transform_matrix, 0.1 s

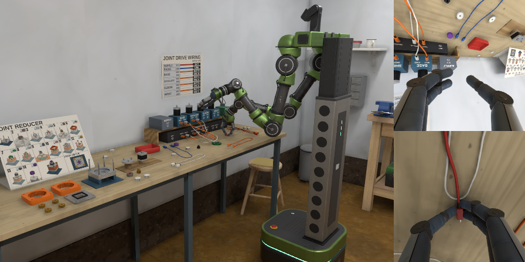R 563 126 836, -2 5 -100, -92 -38 0, 7, tips 0 -13 145, 12 10 146, -12 12 146. L 493 494 1092, 69 40 -60, -33 91 23, 25, tips 0 21 146, 12 -20 146, -12 -20 146. Base. Camera -902 2075 1443, 65 -72 -24, -74 -67 0
right matrix: 0.381 -0.924 -0.018 0.563 -0.923 -0.382 0.048 0.126 -0.051 -0.002 -0.999 0.836; gripper: 0.007; thumb: 0.000 -0.013 0.145; index: 0.012 0.010 0.146; middle: -0.012 0.012 0.146
left matrix: -0.641 -0.333 0.691 0.493 -0.039 0.914 0.405 0.494 -0.766 0.233 -0.599 1.092; gripper: 0.025; thumb: 0.000 0.021 0.146; index: 0.012 -0.020 0.146; middle: -0.012 -0.020 0.146
base: 0.000 0.000 0.000

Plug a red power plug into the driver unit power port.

right matrix: 0.380 -0.925 -0.020 0.563 -0.924 -0.380 0.050 0.126 -0.054 -0.001 -0.999 0.844; gripper: 0.000; thumb: 0.000 0.000 0.139; index: 0.012 0.000 0.142; middle: -0.012 0.001 0.142
left matrix: -0.642 -0.333 0.691 0.493 -0.038 0.913 0.405 0.494 -0.766 0.233 -0.599 1.091; thumb: 0.000 0.022 0.146; index: 0.012 -0.021 0.147; middle: -0.012 -0.021 0.146
